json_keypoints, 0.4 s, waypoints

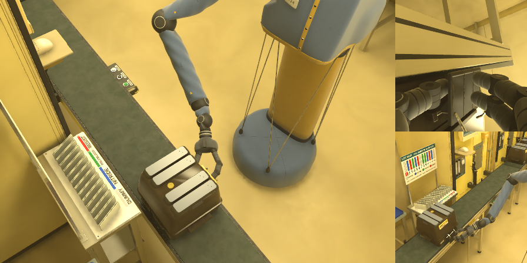R 757 46 27, 67 69 -27, -65 72 23, 29, tips 0 -26 177, 15 25 178, -15 25 178. Base. Camera 1495 618 1811, -41 -36 -84, -68 74 2
{"arm": {"points": [677.0, -36.9, 58.9, 773.3, 28.6, 21.1, 741.3, 63.9, 32.5], "thumb": [0.0, -26.4, 176.7], "index": [15.2, 25.3, 177.9], "middle": [-15.2, 25.0, 177.9]}, "base": [0.0, 0.0, 0.000]}

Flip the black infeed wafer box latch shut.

{"arm": {"points": [677.1, -35.9, 58.9, 770.8, 32.4, 21.9, 744.2, 61.9, 31.4], "thumb": [0.0, -22.2, 176.7], "index": [15.2, 20.4, 177.9], "middle": [-15.2, 20.4, 178.2]}}
